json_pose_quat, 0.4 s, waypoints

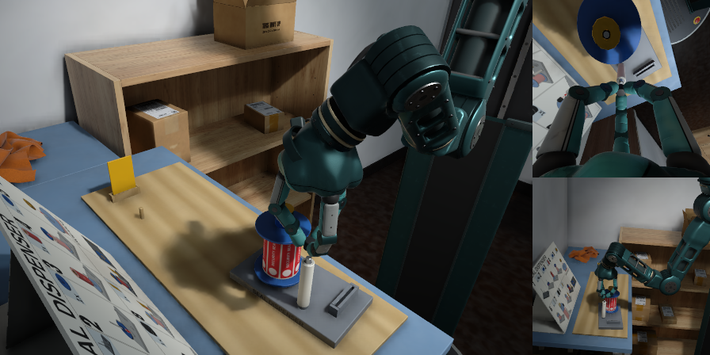R 448 -93 1007, 0 0 -100, -31 95 0, 9, tips 0 -14 152, 11 6 152, -11 6 152. Camera 827 84 1344, -72 -48 -51, -57 82 4
{"arm": {"position": [0.448, -0.093, 1.007], "rotation": [0.000, -0.155, 0.988, -0.001], "gripper": 0.009, "thumb": [0.000, -0.014, 0.152], "index": [0.011, 0.006, 0.152], "middle": [-0.011, 0.006, 0.152]}}

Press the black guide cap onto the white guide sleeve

{"arm": {"position": [0.448, -0.093, 1.004], "rotation": [0.002, -0.154, 0.988, 0.001], "gripper": 0.000, "thumb": [0.000, 0.000, 0.144], "index": [-0.004, -0.005, 0.142], "middle": [0.004, -0.006, 0.141]}}
